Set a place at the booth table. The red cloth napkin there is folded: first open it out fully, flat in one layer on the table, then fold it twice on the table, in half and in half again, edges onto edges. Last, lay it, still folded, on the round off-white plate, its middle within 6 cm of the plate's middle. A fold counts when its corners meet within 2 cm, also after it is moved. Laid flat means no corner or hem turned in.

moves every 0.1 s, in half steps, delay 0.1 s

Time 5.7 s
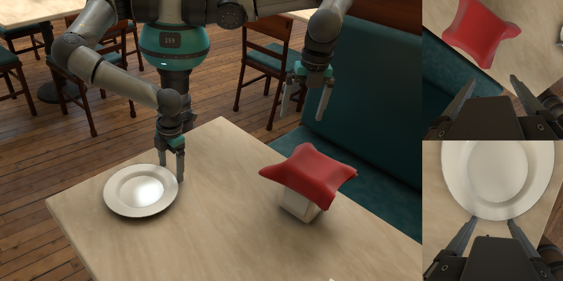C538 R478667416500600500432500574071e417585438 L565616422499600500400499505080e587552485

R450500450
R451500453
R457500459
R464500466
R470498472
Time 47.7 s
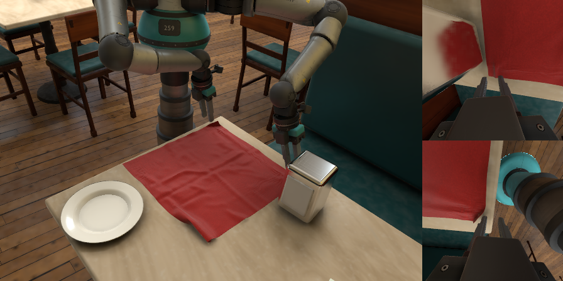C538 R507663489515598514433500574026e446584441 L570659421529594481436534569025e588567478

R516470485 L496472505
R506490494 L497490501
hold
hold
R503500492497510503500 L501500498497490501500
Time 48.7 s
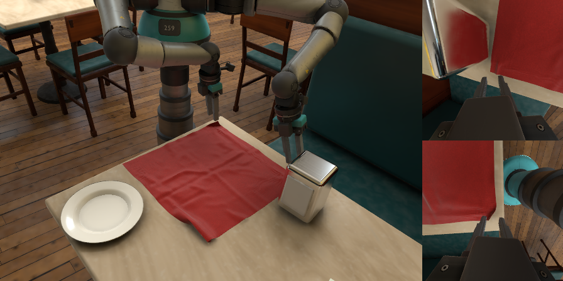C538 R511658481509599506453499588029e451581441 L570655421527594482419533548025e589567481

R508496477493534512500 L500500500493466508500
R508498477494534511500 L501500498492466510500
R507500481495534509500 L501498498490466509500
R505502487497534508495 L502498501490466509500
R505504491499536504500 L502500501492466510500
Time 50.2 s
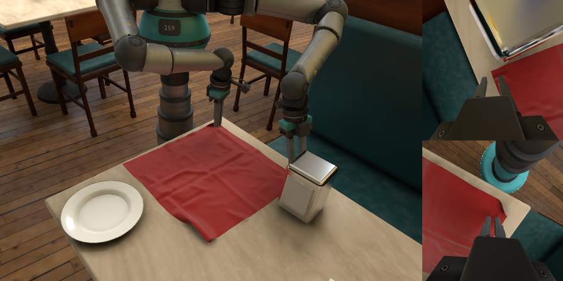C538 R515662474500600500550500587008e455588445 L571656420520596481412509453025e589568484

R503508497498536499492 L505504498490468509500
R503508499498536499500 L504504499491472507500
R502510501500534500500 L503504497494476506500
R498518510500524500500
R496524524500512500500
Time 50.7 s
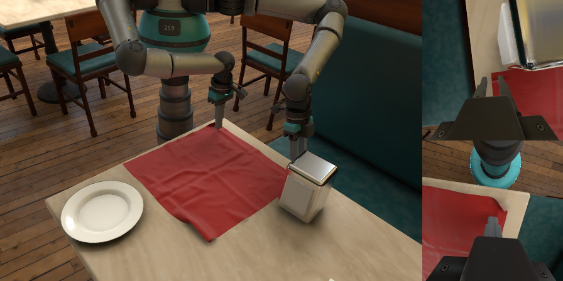C538 R515665474500600500574500568000e455592446 L572657419518596480425500434025e590568485

R495522532 L500500500500500500500
R494514534e499530515
R493508531e496536518 L500500500
R494504528e497526514
R496502516
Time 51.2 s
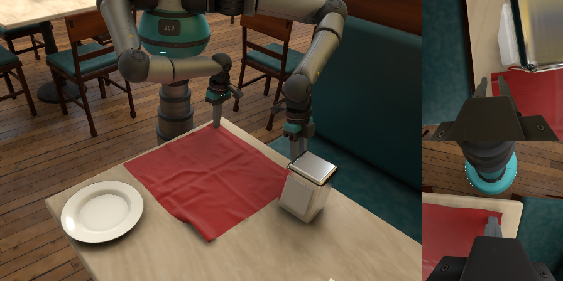C538 R514668483500600500575500567000e455599450 L572657419518596480425500434025e590568485

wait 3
R500502500
R499506502
hold
R499508504
R498508506
hold
R498506506
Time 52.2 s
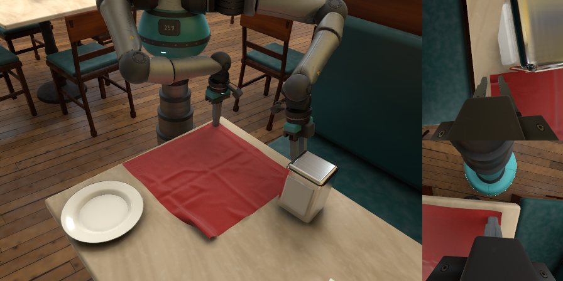C538 R514668484500600500575500567000e455599450 L572657419518596480425500434025e590568485

R498506506
R498506506
R498504506
hold
hold
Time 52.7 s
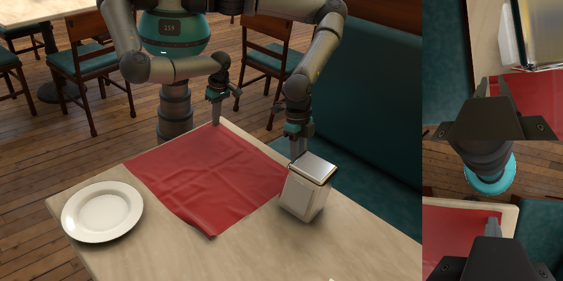C538 R513668485500600500575500567000e455599450 L572657419518596480425500434025e590568485

hold
R499492502500500500510
R499480502500500500517
R500470500
R502468501500500500514
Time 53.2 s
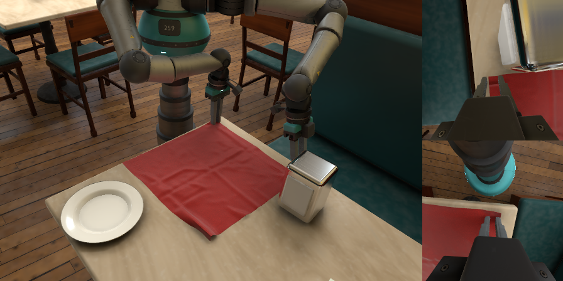C538 R513665485500600500575500567017e455598450 L572657419518596480425500434025e590568485

R503470499
R502474501
hold
R500496500
hold
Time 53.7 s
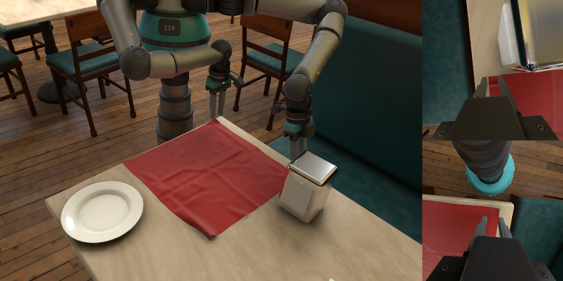C538 R514659485500600500575500567026e456596449 L572657419518596480425500434025e590568485

hold
R504510501 L494514511
R509520505 L489528524
R511528510 L487538531
R508532513e506526519 L487540529
R498526516e498528516 L498532512
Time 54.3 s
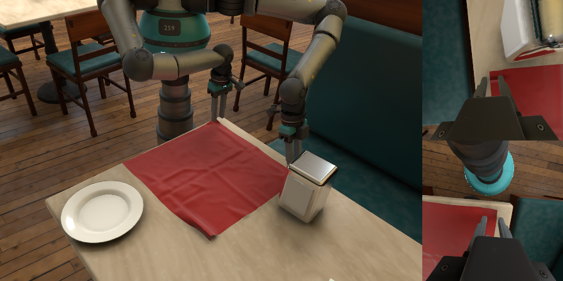C538 R515665487500600500575500567026e458599452 L570664424518596480425500434025e590570485

R489516517500502500500 L511518493
R490508511 L512508490
hold
R499500502
hold
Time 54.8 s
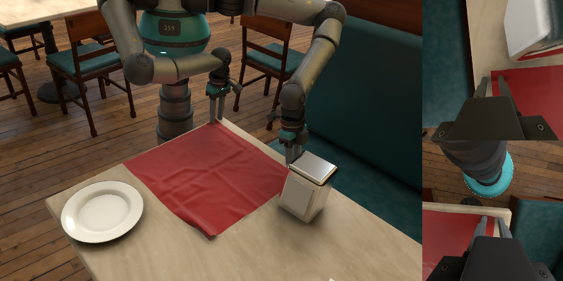C538 R514667490500600500575500566026e457602453 L572667423518596480425500434025e589570484

hold
R500502500 L500504500
R500506500 L501506498
R500510500 L501508498
R500510500 L500508500
R501508498 L502510501
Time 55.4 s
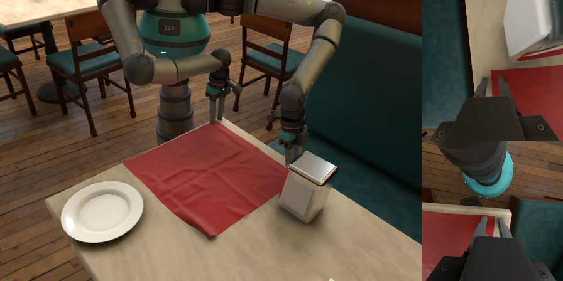C538 R514668490500600500575500566026e457602453 L572668423518596479425500434025e589571483

R501510498
hold
R499508497 L499508502
R497506497 L498508499
R496504494500500500493 L496508499502500501494
R492504493 L493506495
R493504491500500500487 L495506496502500501491
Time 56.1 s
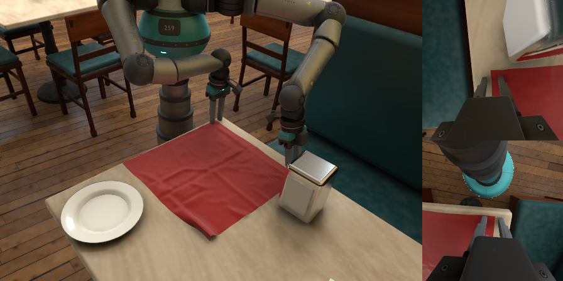C538 R513668489499600499575501566022e456602453 L571668422518596479425499434019e589571483

R496504494 L494506498
R495504496503500499494 L496506499501500498494
R496504494 L495506496501500498494
R497504497500500500495 L498506499
R495504496 L500506500502500501495
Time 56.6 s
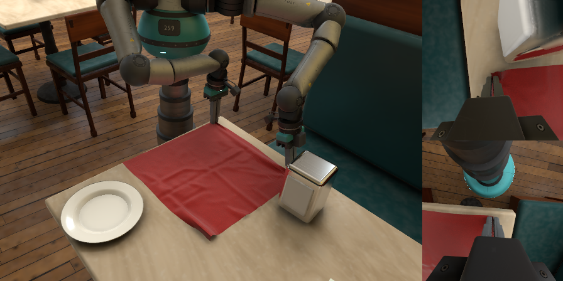C538 R512668488500600500575500566002e455602452 L570667421518596479425500434004e588571481

R495504496 L498506499
R496506494 L497506497
R496506494
hold
hold
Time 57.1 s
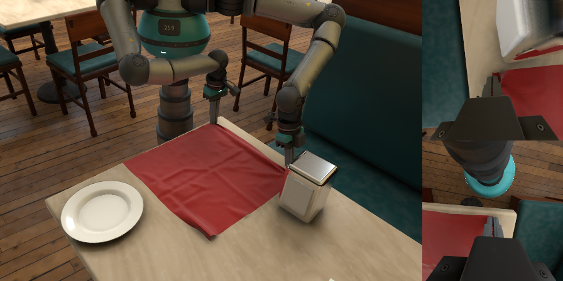C538 R511668488500600500575500566002e454602451 L569667421518596480425500434002e588571480

hold
R495490496501500503500 L499492497501500503500
R494474494505500504500 L497476497505500504500
R496452494507500505500 L496452494506498506500
R494436494508500507500 L494436494508498507500
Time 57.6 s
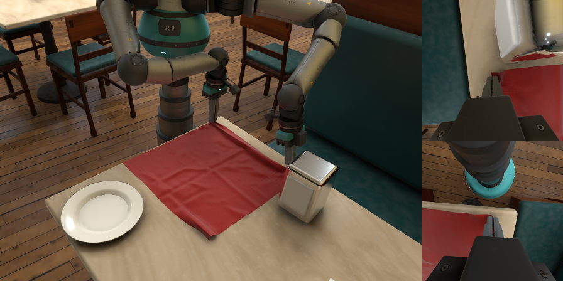C538 R510663487498600503575500566002e453599450 L568662420515597483425500433001e589570482

R493428495509500510500 L493430491510500508500
R490428492509500510500 L491430490511500510500
R484428486506498506500 L485430484511500510500
R478426479504498506500e488454474 L478428477510500508500
R470428470503500503500e478436467 L470428470510500508500
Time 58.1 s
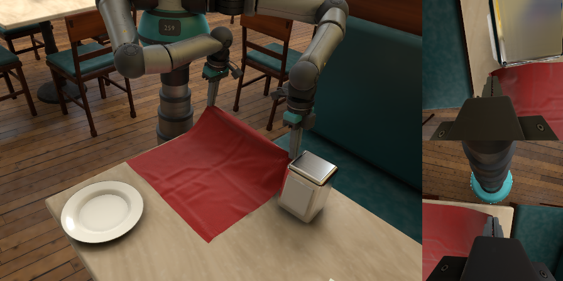C538 R507643483491599510574500567002e453590445 L564643417507599492425500433001e589566481

R464430466e466424464 L466430464508500507500
R462430465e460426469 L462432463508500507500
R460432464e453422472 L461434460508500507500
R454452458500500500500e438440478 L455454454507498505500
R444474448498500499500e424472486 L445474446503498503500
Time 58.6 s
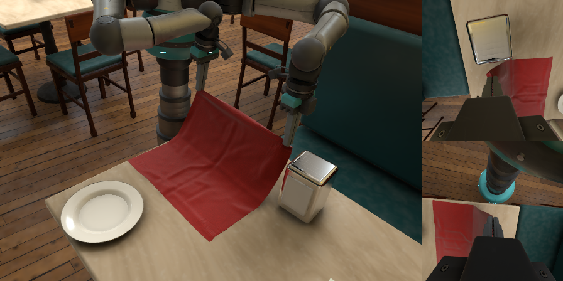C538 R496626473491599510575500566002e440571437 L554626407500600499426500433001e583562468

R438496442497498497500 L438496442502500501500
R436510441495498496500 L439510440
R436520441495500496500 L438522442e446500436
R437528443495500496500 L439528440
R439540444495500496500 L441538440
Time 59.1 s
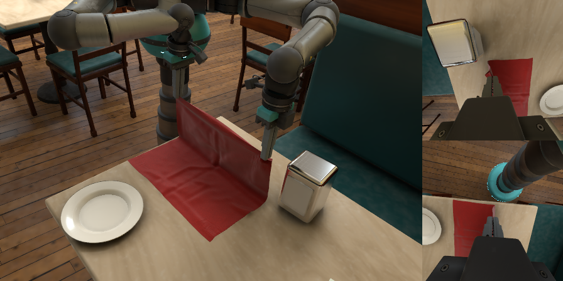C538 R479629458495600506574499567002e416572438 L537628391500600501426500433001e569562450

R441550445494500498500 L443552445
R449560452495500496500 L451562453
R457566461495500496500 L461568460
R467568469495500496500 L468570470
R475566476 L475566474
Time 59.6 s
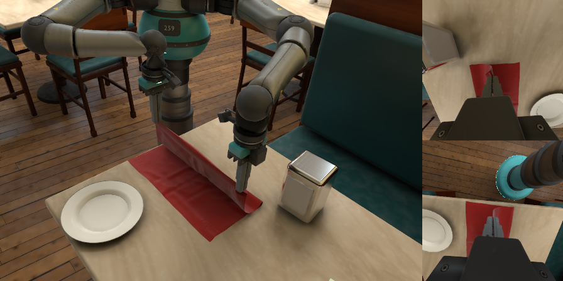C538 R466645446499600502574500567002e399579445 L524645380500600501426501433002e552571439

R481552482496500499500 L481550481
R488536487 L488534487
R494518494 L494518494
R498506499
hold
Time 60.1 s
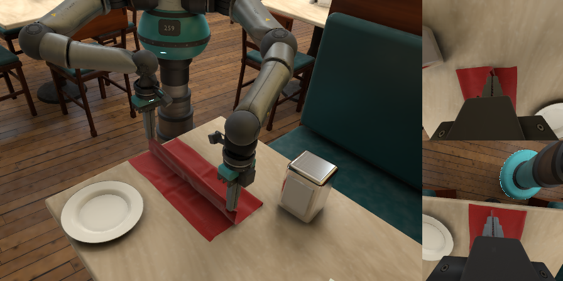C538 R463653443499600500574500567002e396583447 L521653377500600500426500433002e546576437

hold
hold
L503500499
R497504497 L498504495
R489512490 L486512491497500501500
R478522484 L474520484496500501500
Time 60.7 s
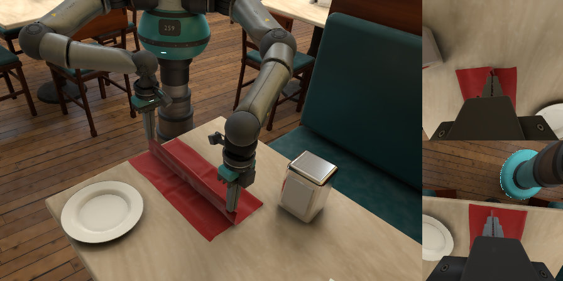C538 R462654442499600500574501567002e395583448 L519654376500600500426499433002e544577437

R474528478 L467528480494500500500
R472532473 L464530476492500499500
R470532472 L465532474491500501500
R471530475 L468530478491500501500
R476526479 L471526481492500499500
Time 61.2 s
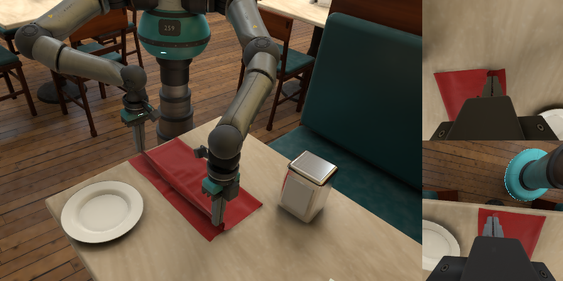C538 R454663436499600500574500567002e390585451 L510662370499600493426495433002e534582435

R481524481 L476524483494500500500
R486522484 L484522486493500502500
R489516490500500500510 L487516489493500502510
R490506492500500500508 L491506490496500501509
R490500492500500500514e496492501 L490500492496500501517
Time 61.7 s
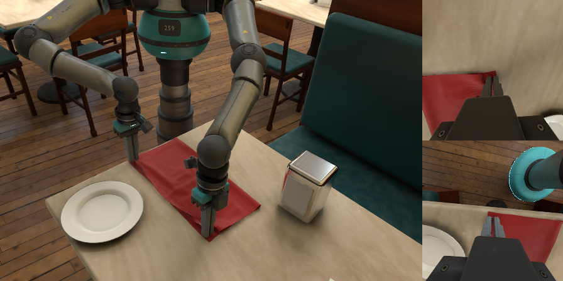C538 R450667432499600500574500567009e389586453 L506667367499599488426491434011e527585435

R491500490e496490499 L490498492496500501500
R493500491500500500513 L493498491496500501512
R490500492 L491498490496500501500
R490498492 L494498494496500501500
R493498491 L498498499
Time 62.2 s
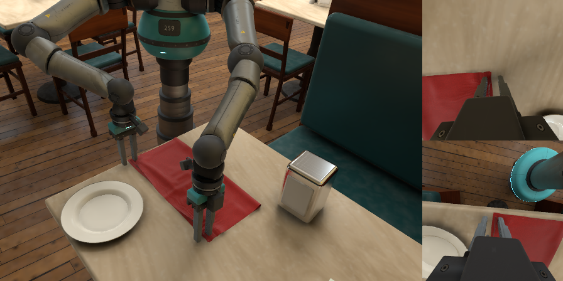C538 R447667430499600500574500567024e388585453 L503666365498599484426488434024e527585435

R494500494
R497500497 L502500501
hold
hold
hold
R500502500 L500502500
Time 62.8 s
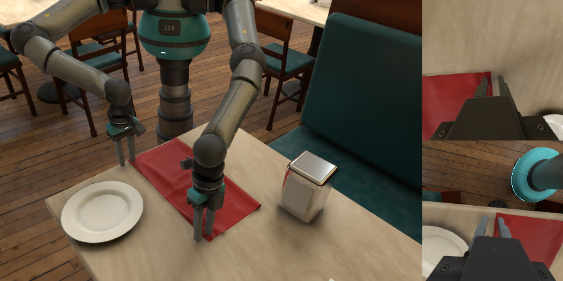C538 R447667429500600500574500567024e387585453 L504666365498599483426487434024e528585435

R500506500 L500506500
R500508500 L498508499
R500508500 L498508499
R500508500
R500508500
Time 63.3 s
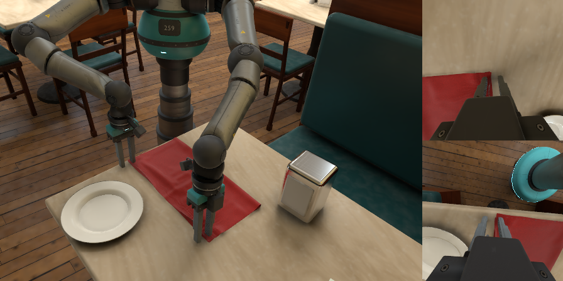C538 R447669429499600500574500567024e388585453 L504667365498599483426487434024e526585435

R500508500
hold
R500506500
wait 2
R500494500 L499496502
R500482500 L499484502
R500466500 L501466498
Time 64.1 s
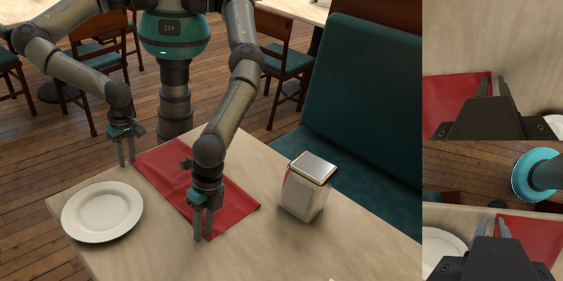C538 R447667429500600501574500567024e387585453 L504665365498599483426488434024e528585435

R500456500 L500454500
R500460500 L500460500
R500470500 L502470501
R500484500 L500484500
R499494502 L500494500
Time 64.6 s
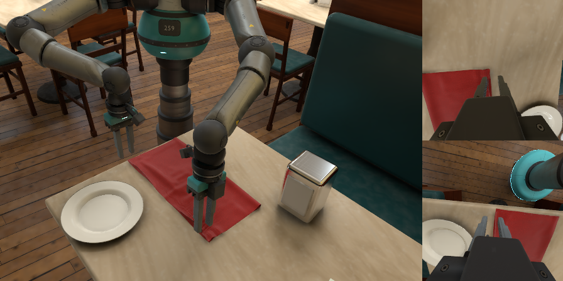C538 R447658429500600500574500567024e386581453 L504656365498599483426487434024e533580434

hold
hold
R500500500498494499500 L498500516501508498500
R500502500496484499503 L495500537500516494503
R501502503494476500500 L494498559501522492500
R501502504491470501503 L490498575503528491503e551482512
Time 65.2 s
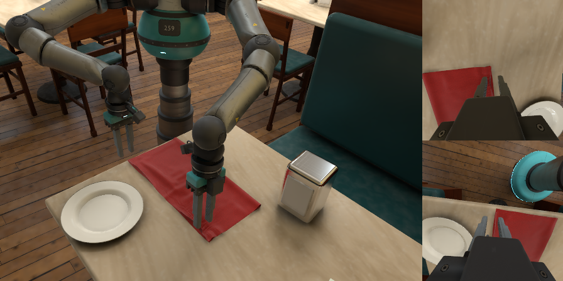C538 R447658429500600498569501572027e385580454 L503656370500599483421490440027e540578436

R501500503491466501500 L490498581504532489500e548480515
R499500502491466501500 L489498583504534489500e538480512
R501502504491466501500 L488500585504534489500
R501502504491466501504 L489498583504534489504
R501502504492464499500 L489498583504534489500
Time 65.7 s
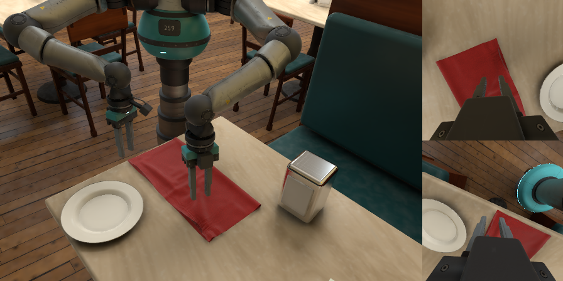C538 R447659430501599490543509590032e383580455 L501656392505599485406500466031e550574439

R501502503492464499500 L489498583504534489500
R501502504493466502500 L489498583502534488500
R502502505493466502504e495490502 L490498581502534488503e506490500
R502500505491466501500 L490498581504532489500e499490497
R501500503491466501500 L489498583504532489500
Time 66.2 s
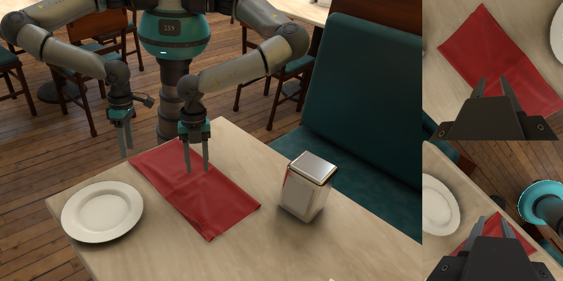C538 R447659431505599484512516598037e381578456 L499655414511598484401511498035e553572440

R501502504492466499500 L488500581504534489500
R502502505492466499503 L487500578504534489500
R502502505491466501500 L483502577504532489500
R503502503491466501500 L478504573502532488503
R501504504491466501500 L473508569502532488500e446510478
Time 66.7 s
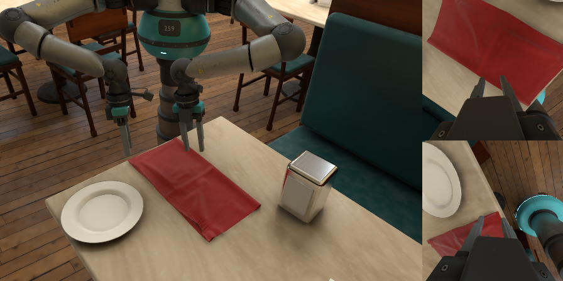C538 R448660433511597478480524595040e378577459 L495655435517597482406521528035e547574437

R502504505491466501500 L470508566504534489500
R502504505492466499500 L463510561504534489500
R502506505494466500500 L458514557504532489500
R500506506491466501500 L452516555502532488500
R502506505491466501500 L454516551502532488500
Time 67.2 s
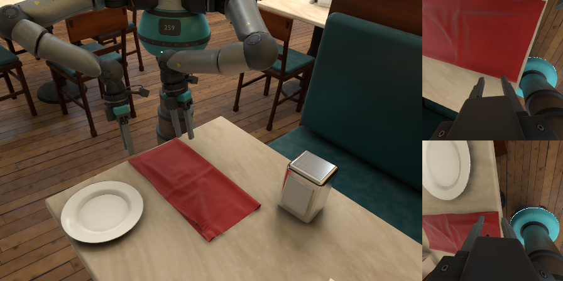C538 R448661434518595475451530582040e376576461 L486658452521595478422530556038e527580433

R502506507494472500500e494492504 L460514541502528490500
R501502503496480501500 L470510530503520492500
R501502503497490501500 L483506517
hold
hold
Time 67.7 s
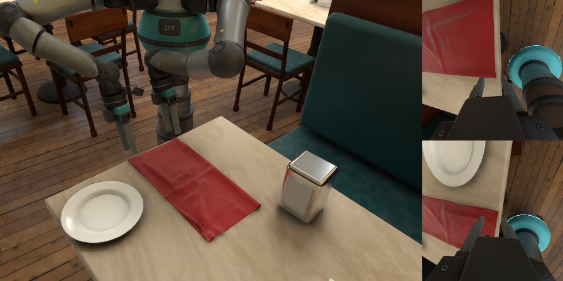C538 R449662435523594475437534569040e375575462 L478661461523594475436534569038e514584434

hold
R505510504 L496512494500502500503
R511522506 L491524488500502500505
R511530506 L492530487
R505530504 L495530490
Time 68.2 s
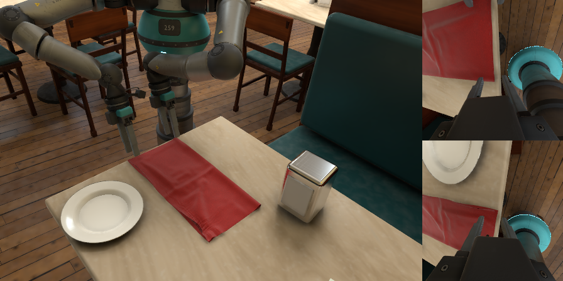C538 R450666436522594475437534570040e377578461 L477665459523594475437534570043e514586435

R497522497 L503524499
R489512490 L511514510e502504501
R490506492 L509506510
L503500503
R498500499
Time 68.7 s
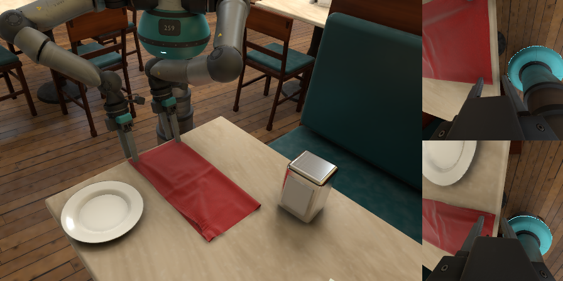C538 R449669435522594475437534570040e377580461 L478669459523594475437534570043e514587435

hold
hold
R500504500 L500504500
R500508500 L500506500
R500510500 L500508500
R500510500 L500508500
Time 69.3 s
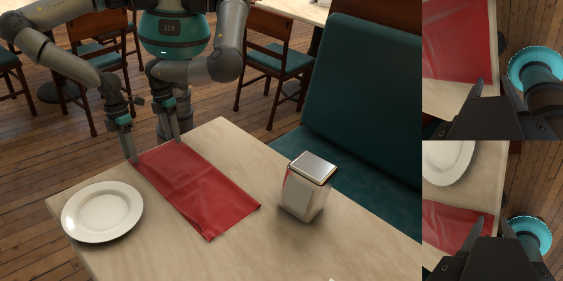C538 R449670435522594475437534570040e377581462 L478670459523594475437534569043e514588436

R502510501 L500508500
R500512500 L500510500
L500508500
R497508501502500501493 L500508500502500501491
R497506503 L497504503
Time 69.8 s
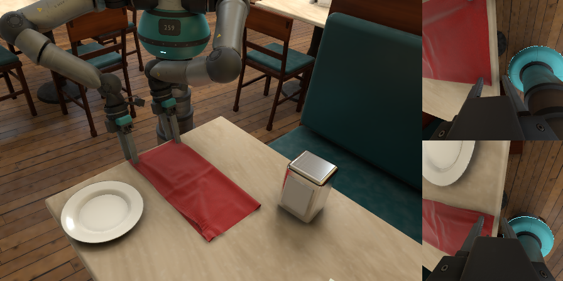C538 R449670434524593473437536569035e377581462 L478670459524593474437536569040e513588436

R493506508504500501491 L493504508503500503486
R490506511 L492504510
R490508511503500503493 L491504512503500503492
R490506509 L492504510
R488508510503500503490 L492504510504500501493
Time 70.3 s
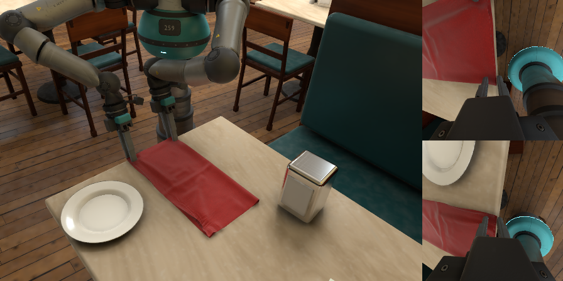C538 R448670436524593473437536569020e375580463 L477669461523594474437535569020e512589436

R490506511503500503490 L493504508
R490508511503502503494 L493504508502500501493
R490506509504502501494 L493502508
R488510510 L493504508
R488508510 L493504508
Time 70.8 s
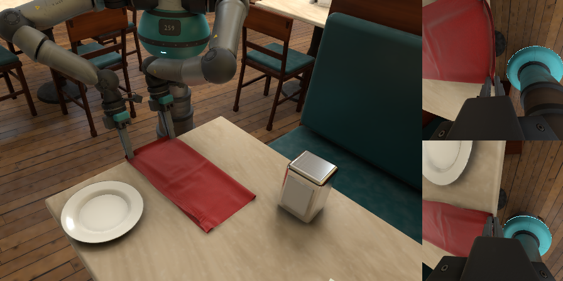C538 R447669437524594474437535569002e374580465 L475668462524594474437535569008e510589436

R491504507 L493502508
R494502504 L494502506
R496502505 L496502505
hold
hold
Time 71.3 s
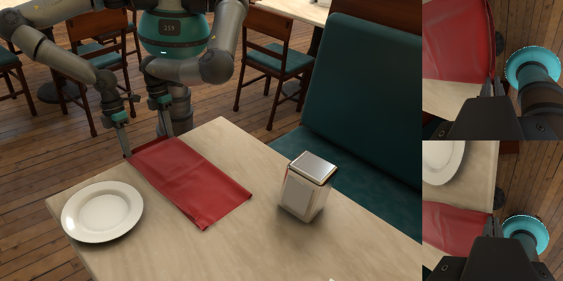C538 R445670439523594475437534570002e373580466 L474669464523594475437534569008e509590437

L500502500
hold
L500500500
R500492500 L500492500
R500484500 L500484500
R500476500 L500476500
R500474500 L500472500
R500476500 L500474500
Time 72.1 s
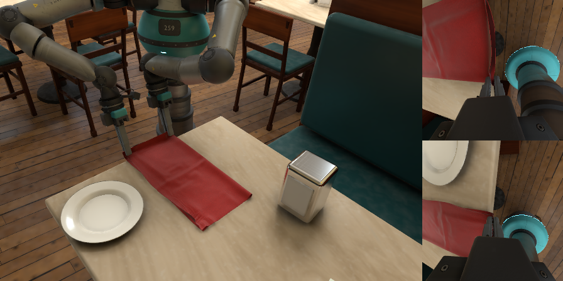C538 R445666439523594475437534570002e372578467 L474665464523594475437534569008e509588436

R500480500 L500480500
R500488500 L501490498
R500496500
L500500500
hold
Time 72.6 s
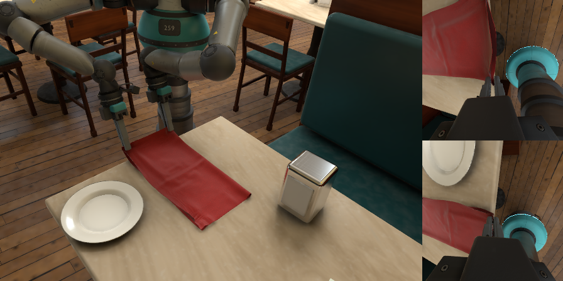C538 R445662439523594475437534570002e371576467 L474661464523594475437534569008e509587436

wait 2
R496486505505500504500 L496488505507500505500
R490472509512500509500 L490472509512500509500
R486454514519500513500 L486454514519500513500
R482442519524500515500 L483442517524500517500
R481430523528500516500e509440482 L481434519526500518500
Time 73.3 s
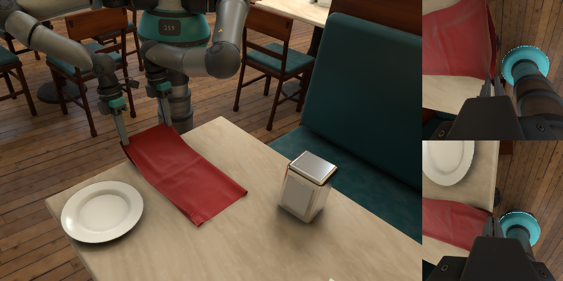C538 R443655441516597484435522573002e372569465 L472654466516598485435522572008e516582434

R480426525528498516500 L478428520524500515500
R480422527530498517500 L477422522522500514500
R480418525531500515500 L480418520521500514500
R488418515527500514500 L489420513519498511500
R501428503521500512500 L500428500517498511500
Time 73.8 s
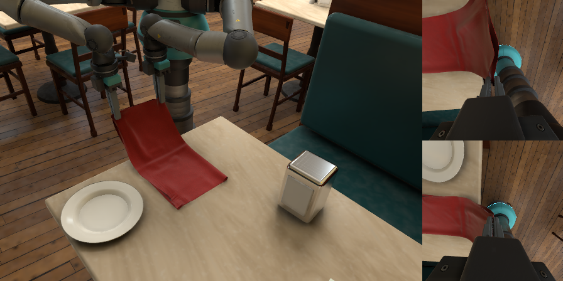C538 R437634447502599510433494574002e375555462 L466633472502600507433497574008e524574432

R526462475508500507500 L525462473
R551496448496500501500e553486453 L549498447502500501500
R561516437490500498500 L561518437497500497500
R560522434487500500500 L562524435495500496500
R559534436486500497500 L559534436490500498500
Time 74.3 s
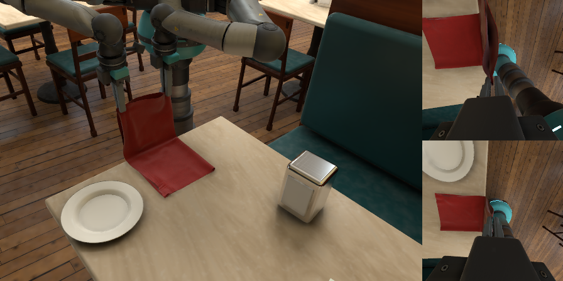C538 R447629436498599512433490574002e388552450 L476628461500599512433491574008e544572436

R558544438488500498500 L558544438487500500500
R552556444490500498500 L551558446489500500500
R543566452490500498500 L544566454489500500500
R533570463 L534570465
R525568473494500498500 L524566475494500500500
